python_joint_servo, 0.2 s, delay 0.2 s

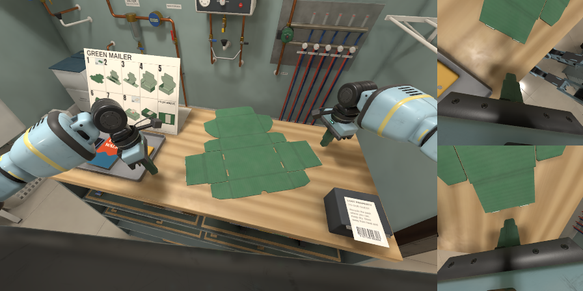R joints 93 33 -89 50 86 -80 -88, 614 -342 916, 0 0 -100, 96 27 0, 0. L joints 60 52 -50 109 81 -92 -16, 418 242 940, -8 -28 -96, -89 -42 19, 0. Torso joints 492. Base. Head 6 49. Camera 126 8 1413, 66 7 -75, 10 -100 0
right.servo_j([1.619, 0.572, -1.551, 0.881, 1.498, -1.403, -1.533])
right.gripper.move(0.000)
left.servo_j([1.055, 0.902, -0.876, 1.902, 1.418, -1.607, -0.281])
left.gripper.move(0.000)
torso.move(0.492)
base.move(0.000, 0.000, 0.000)
head.move(0.099, 0.849)

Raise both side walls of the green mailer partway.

right.servo_j([1.615, 0.569, -1.552, 0.875, 1.499, -1.402, -1.536])
left.servo_j([1.275, 0.793, -1.099, 1.830, 1.396, -1.628, -0.269])
